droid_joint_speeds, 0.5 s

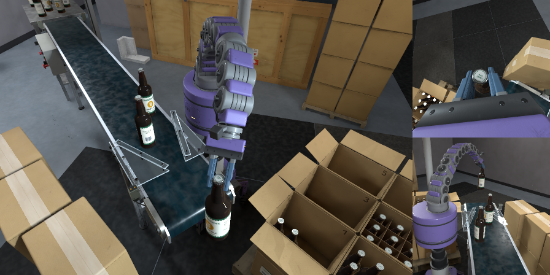R joints -57 17 -2 11 -16 16 -151, 487 652 1335, 52 41 -75, 62 -78 0, 33. Torso joints 253. Base. Camera 747 958 1875, -43 -59 -69, -81 58 0

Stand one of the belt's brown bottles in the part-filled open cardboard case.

[0.00, 0.00, 0.00, 0.00, 0.00, 0.00, 0.00, 1.00, 0.000, -0.044, -0.002, 0.000]
